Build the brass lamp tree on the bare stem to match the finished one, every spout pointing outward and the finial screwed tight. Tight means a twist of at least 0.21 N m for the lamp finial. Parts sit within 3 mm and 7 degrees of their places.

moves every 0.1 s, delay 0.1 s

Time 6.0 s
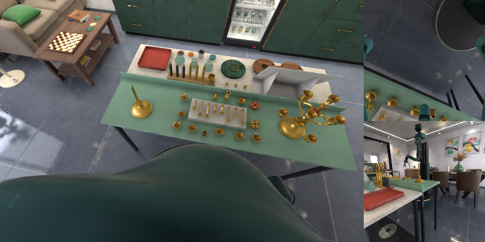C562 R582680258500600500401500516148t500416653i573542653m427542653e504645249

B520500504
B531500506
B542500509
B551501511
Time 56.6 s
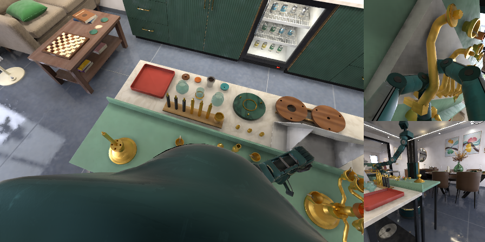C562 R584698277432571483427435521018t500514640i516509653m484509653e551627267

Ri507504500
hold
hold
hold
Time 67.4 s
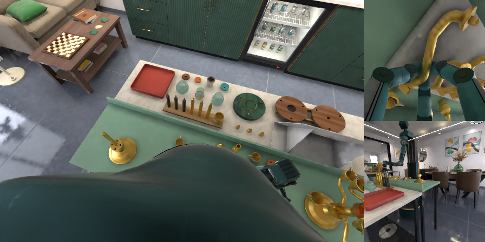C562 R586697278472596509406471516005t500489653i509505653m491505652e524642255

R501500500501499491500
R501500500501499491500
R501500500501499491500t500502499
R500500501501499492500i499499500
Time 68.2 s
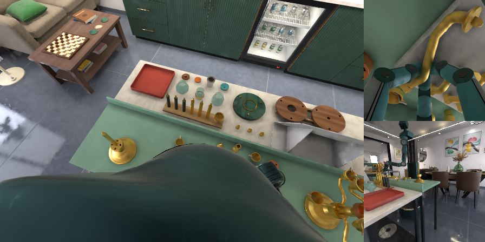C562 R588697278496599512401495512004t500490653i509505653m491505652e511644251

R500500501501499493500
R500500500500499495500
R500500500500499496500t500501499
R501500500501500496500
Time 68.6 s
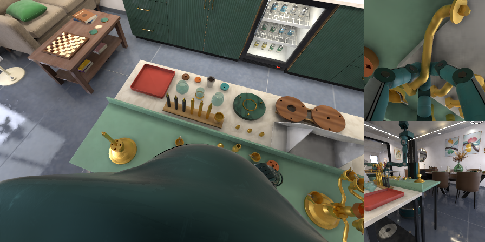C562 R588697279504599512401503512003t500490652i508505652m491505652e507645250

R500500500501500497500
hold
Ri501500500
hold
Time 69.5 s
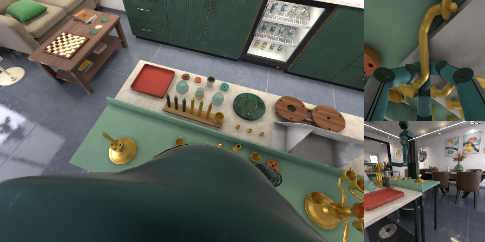C562 R588697279508599513401506512004t500490653i509505652m491505652e505645249

hold
hold
hold
Rt500501500m500500501
hold
hold
hold
hold
Rm501499499
hold
hold
hold
hold
hold
hold
Rm501500499
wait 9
Rm500500501
hold
R502500499
R504500498500499500500
R506500497500498499500
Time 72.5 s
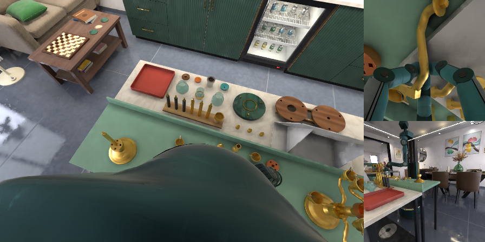C562 R588697279508599513401506512004t500490653i509505652m491505653e505645249

R506500497m501500499
R506500496500499500500
R507499496500498500500
R508499496
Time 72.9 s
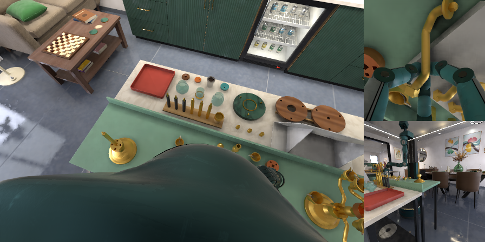C562 R591697277508599514401507509003t500490652i509505652m491505652e507645250

R510499496
R511501496500501500500
R511502496500502500500
R511502496500503500500
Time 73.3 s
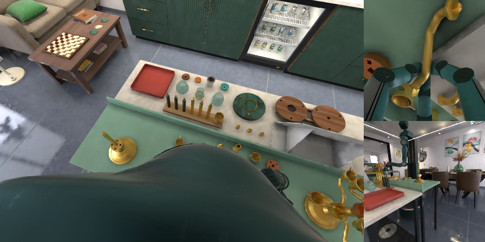C562 R595697276508599514401507508004t500490652i509505652m491505652e510645250

R511502496500503500500
R509503497499503500500
R509503498499504500500
R508503499500504500500
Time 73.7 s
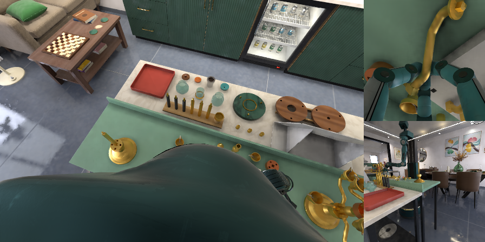C562 R599699274508599513401506513004t500490653i509505652m491505652e514644252

R507503499500504501500
R505503499499504501500
R504503500499504501500t500500499
R503503500499503501500i499499500
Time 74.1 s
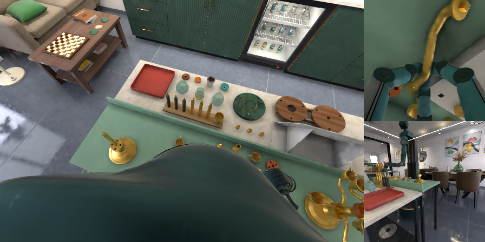C562 R602700274508599512402505518004t500490652i509505652m491505652e517644252

R504503500499503501500
R504503500499504501500t500501500
R503502500499504501500
R502502500499504501500
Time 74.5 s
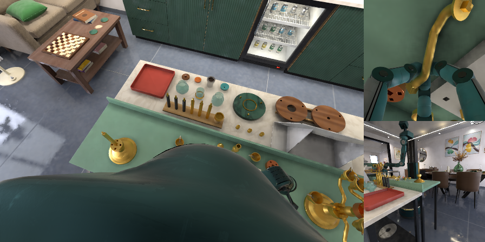C562 R604701274507599510403504523004t500489652i509505653m491505652e519643253

R503502500499504501500
R503502500499504501500
R502502500499504501500t500501500
R501502500499504502500i501500500
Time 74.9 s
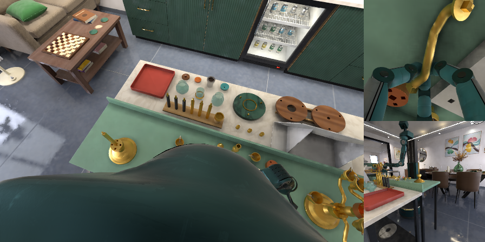C562 R605702274506599509404503529004t500489652i508505653m491505652e522643254

R502502501499503502500
R503501501499503501500
R502501501499504501500
R501500500499504501500
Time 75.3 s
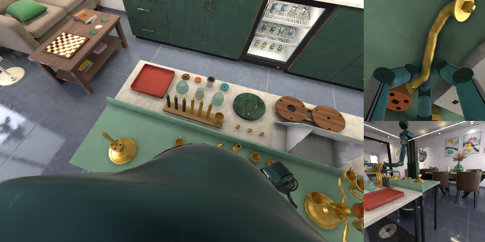C562 R606703274504600507406501533004t500490653i509505653m491505652e524642255

R501500500499503501500
R501501500500502501500
R501501501500502501500
R500500500500502501500
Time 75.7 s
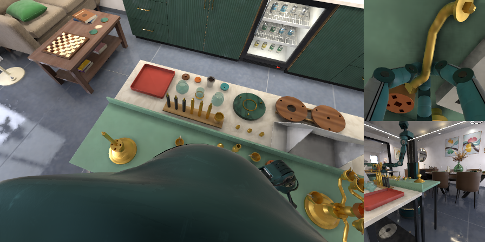C562 R606704274503600506407500538004t500490653i509505653m491505652e526641256

R500500500499502500500
R500500500499502500500
hold
Ri499500500
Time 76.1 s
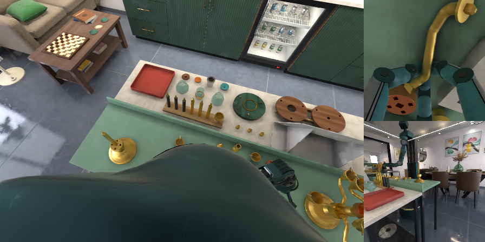C562 R606704274502600505409500540004t500490653i509505653m491505652e527641257

Rt500501499
hold
hold
R500501500
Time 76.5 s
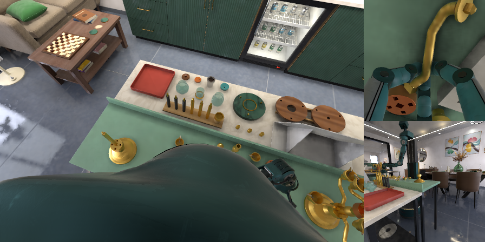C562 R606704274502600505409500541004t500490652i509505653m491505652e527641257

R500502500
R501502500
R501502500i499500499
hold
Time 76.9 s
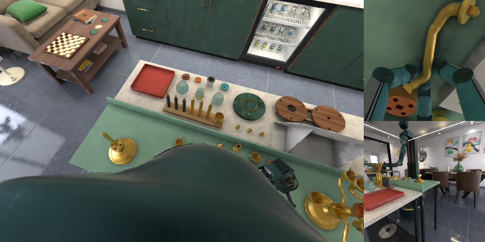C562 R606705274502600505409500541004t500490652i509505653m491505652e527641257

hold
hold
Rt500494501i505503500m495503500
Rt500486500i512507499m490506500
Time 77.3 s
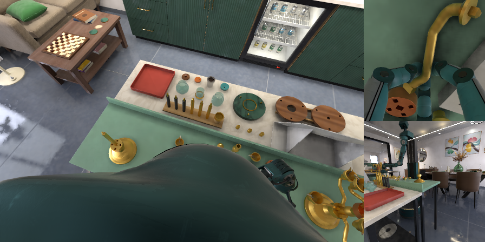C562 R606705274502600505409500541004t500490652i509505652m491505652e527641257

Rt500487500i513508499
Ri511506499
Rt500499500i504502501
Ri499499501
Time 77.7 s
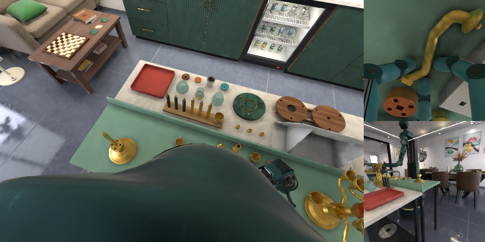C562 R606705274502600505409500541031t500476652i522513651m481511652e527641257

Ri497498501
Rt500501500
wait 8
R499500499
R499500499500498500500
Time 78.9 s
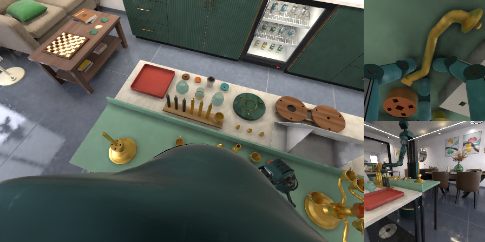C562 R606705274502600505409500541028t500478652i520511652m481511652e527641257

R498500498500497500500
R498499499499497500500
R498499498499497500500
R499500498499496501500
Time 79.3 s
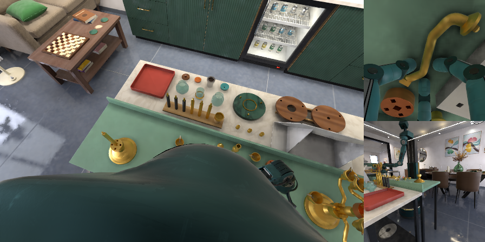C562 R606705274502600505407500538028t500478652i520511652m481511652e526641256

R499500497500495501500
R499499497500494500500
R498500497499494500500
R498500497499494500500
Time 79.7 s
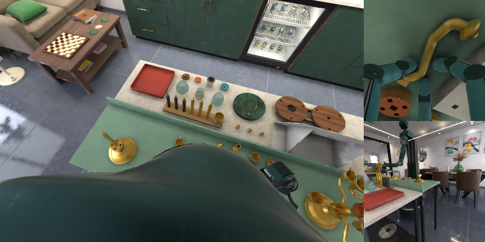C562 R605705272501600504405500530028t500478652i520511652m481511652e525642255

R499500497499495500500
R499500497499495500500
R499501497499494500500
R498501497500494500500
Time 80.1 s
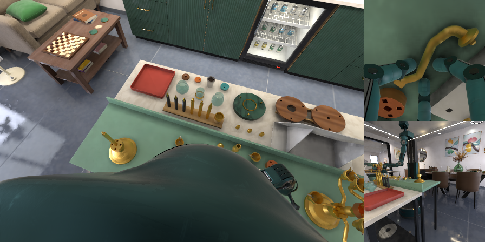C562 R605705271501600502403500524028t500478652i520511652m481511652e524642255

R498501496499494500500
R499501497499495500500
R500501497499495500500
R500501497500496501500
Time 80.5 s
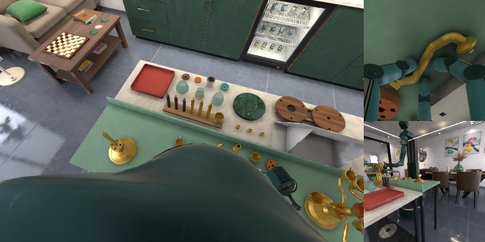C562 R604705270500600501401500515028t500478652i520511652m481511652e523642254

R500501497500496501500
R500500498500497500500
R500500499499498500500
R500500499500498500500
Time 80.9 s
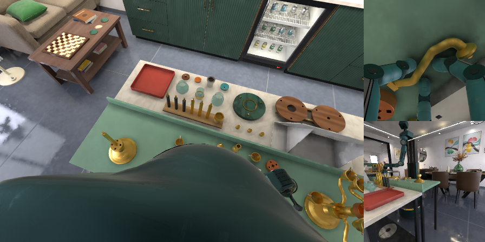C562 R604706269500600501400500510028t500478652i520511652m481511652e523642254

hold
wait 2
R501501500
hold
R501502500
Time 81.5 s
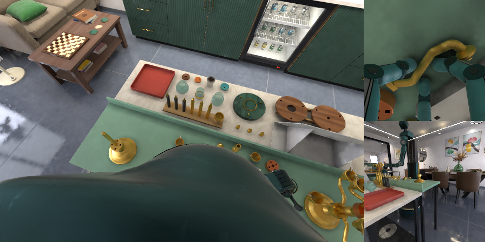C562 R604706268500600501400500508028t500478652i520511652m481511652e523642253

hold
hold
Rt500503501i497499501m503499501
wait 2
Ri497499500m503498500
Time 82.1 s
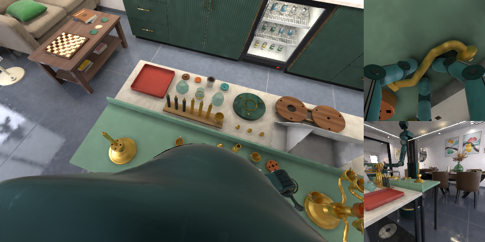C562 R605706268500600501400500508024t500480653i518511653m482510653e524642254

Ri497498500m504498499
Rm504497498
R500502500t500501500
hold
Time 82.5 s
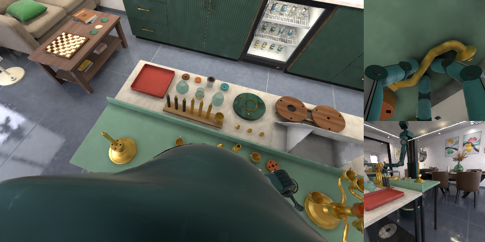C562 R605705268500600501400500508019t500481653i516510653m486508652e524642254

hold
R500501500
R500500500
R500498500m497502501
R500496500m495503502
R500496500
R500496500m499500500
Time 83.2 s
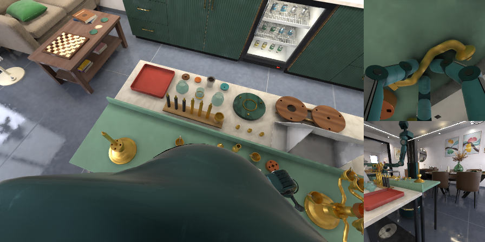C562 R605705268499600501400499508020t500481653i516509653m484509653e523642253

Rt500501500m502499499
hold
hold
R500501500t500496499i504502499m497502500
R500502500
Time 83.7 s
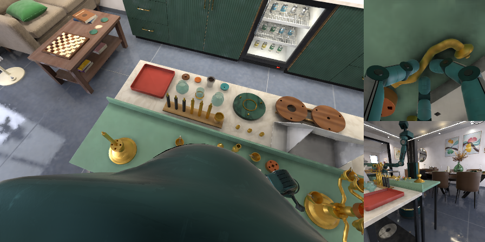C562 R605704268500600501400500508019t500483653i515509653m484509653e523642253

R500503500
R501503500
R501502500
R500502500
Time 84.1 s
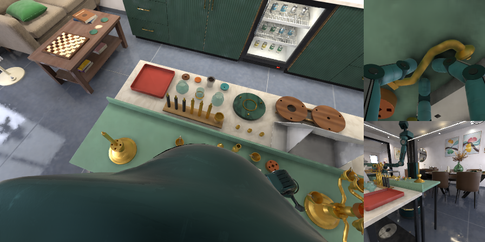C562 R605705268499600501400499508027t500479652i519511652m481511653e524642253

hold
hold
hold
hold
hold
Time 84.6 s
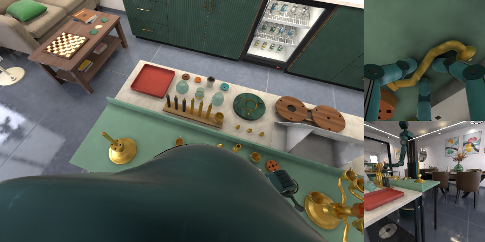C562 R605705268500600501400499508027t500479652i519511652m481511653e523642253

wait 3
Rt500504500i496498500m505497500
hold
Rt500504500i496498500m505497500
Rt500504500i496498500m504498499
Rt500501500i499499500m502499499
Rt500505498i494496497m507496497
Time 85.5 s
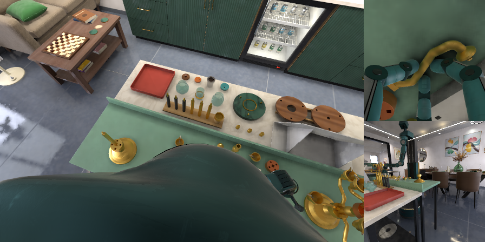C562 R605705268500600501400500508017t500482653i515509653m486508653e523642253

Rt500509495i489494493m511494493
Rt500511494i487493492m512493493
Ri491495495m509495495
Ri492495496m509495495
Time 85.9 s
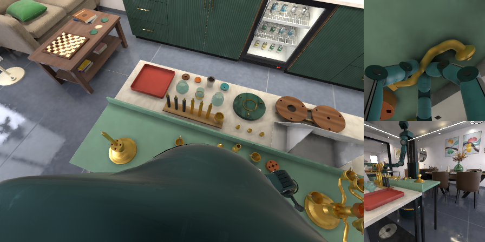C562 R605705268500600501400499508008t500482652i509505648m492505649e524642253

Rt500512495
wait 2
Rt500511495i495497498m506497497
Rt500505497i501501500m499501500
Rt500498499i509505503m491505503
Rt500496500i512507504m488507504
Rt500496500i512507504m487507504
Ri507504502m493504502
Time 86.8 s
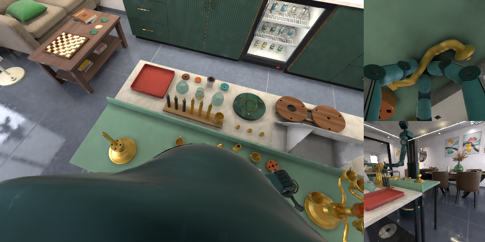C562 R605705268500600501400500508019t500480652i515508651m486508651e524642253

Ri502501500
Rm500500499
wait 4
Rt500498500i497498500m503498500
hold
Rt500498500
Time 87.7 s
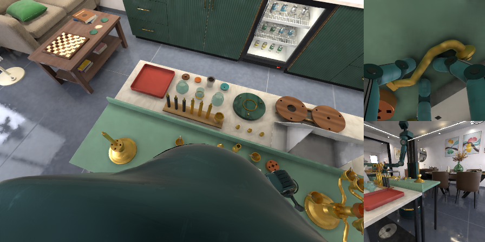C562 R605705268500600501400500508029t500476652i520511652m481511652e523642253

Ri497498500m502499500
hold
hold
hold
hold
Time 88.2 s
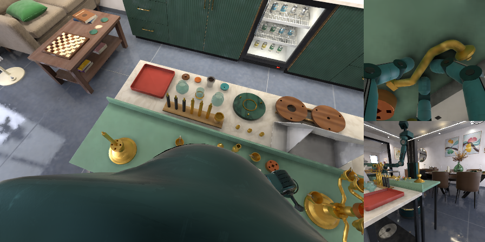C562 R605705268500600501400499508024t500475652i515509652m484509652e523642253

hold
Rt500504501
hold
Rt500504501
Rt500504501
Rt500504501
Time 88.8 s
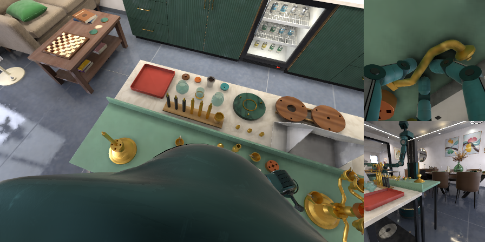C562 R605705268500600501400500508021t500479654i515509652m484509652e523642253

R500500500t500504500
Rt500505500
Rt500505500
Rt500505500
Rt500508498
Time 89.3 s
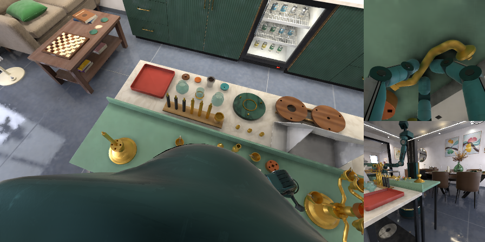C562 R605705268500600501400500508019t500483655i516509652m484509652e524642253

Rt500510496
Rt500513494i499499500m501499501
Ri498499500m502499501
R499500500t500513494i497498500m503498501
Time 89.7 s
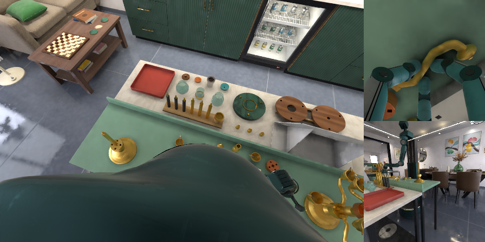C562 R605705268500600501400500508018t500486655i516509653m484509653e524642253

R499499500i497498499m504498499
R500498500
R501496500m503498498
R501496500
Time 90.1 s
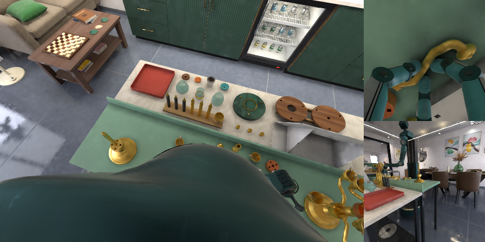C562 R604705268499600501400499508017t500486654i516509653m484509654e523642253

R501497500
R500498500
hold
hold
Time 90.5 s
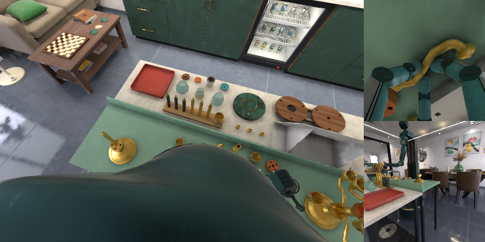C562 R605704268500600501400499508018t500486654i516509653m484509653e523642253

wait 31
R500497500
R500494500
R500490500
R499488499
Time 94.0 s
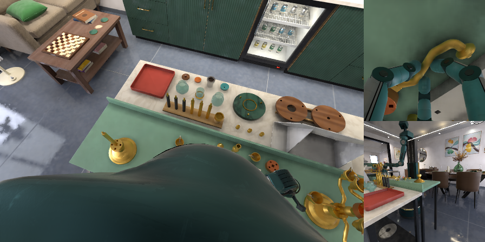C562 R605702268500600501400499508018t500486654i516509653m484509653e523642253

R499487499
R499488500
R500490500
R500492500
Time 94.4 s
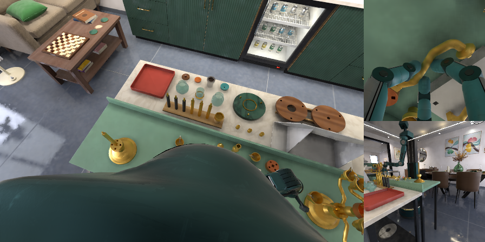C562 R605697268500600501400500508018t500486654i516509653m484509653e523642253

R500495500
hold
hold
R500493500
R500487500
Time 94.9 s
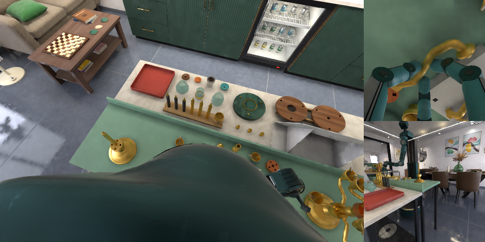C562 R604696268500600501400499508018t500486654i516509653m484509653e523642253

R500483501
R499483501
R498480501
R496478502
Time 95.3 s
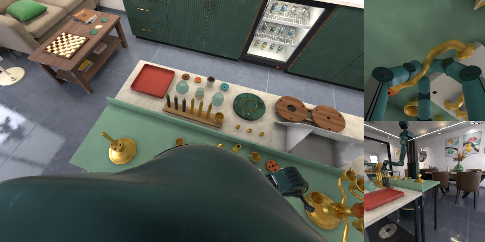C562 R604690268500600501400500508018t500486654i516509653m484509653e524642253

R490475505501500500500
R482474509502499502500
R471476513503498504500
R463479516504497506500
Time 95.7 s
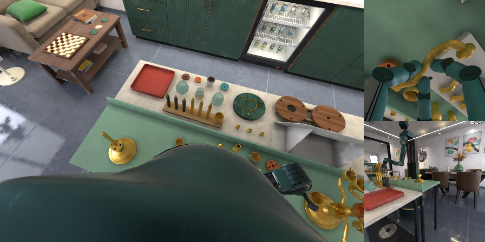C562 R600680270499600502400499508018t500486654i516509653m484509653e522642254

R455484519505496508500
R451487519505495509500
R449492519505494510500
R449495518505494510500
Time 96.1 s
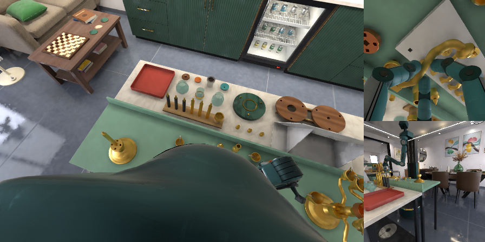C562 R580673279488599509401488501017t500486654i516509653m484509653e514644253

R449496519505494511500
R448496518505493511500
R448496517505492511500
R448497516505492511500
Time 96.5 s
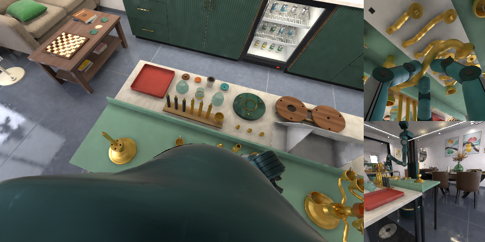C562 R562671285476596513403477492017t500486654i516509653m484509653e508645251

R447497515505492511500
R446496514505492512500
R446497513504491512500t500496501
R447498512504490512500
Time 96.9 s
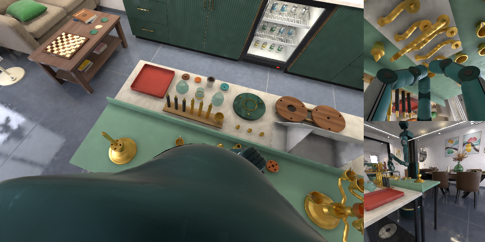C562 R540669292460590516409464479006t500497649i514508652m486508652e500645246

R448498511504490512500t500494503
R448496510505490512500
R447494508504490513500
R446493507504490514500
